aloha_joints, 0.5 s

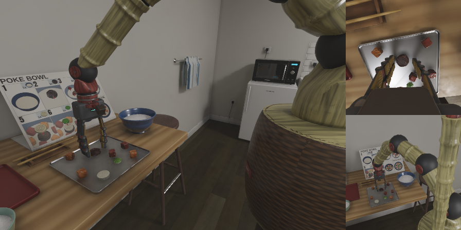R joints 3 49 22 65 1 44 27, 748 -32 893, 0 1 -100, -51 -86 -1, 56. Torso joints 330. Base. Camera 391 498 1242, 12 -93 -35, -99 -13 2
[0.049, 0.852, 0.384, 1.134, 0.013, 0.766, 0.475, 0.43, 0.330, 0.000, 0.000, 0.000]

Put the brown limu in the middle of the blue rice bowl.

[0.050, 0.855, 0.383, 1.130, 0.012, 0.768, 0.475, 0.28, 0.330, 0.000, 0.000, 0.000]
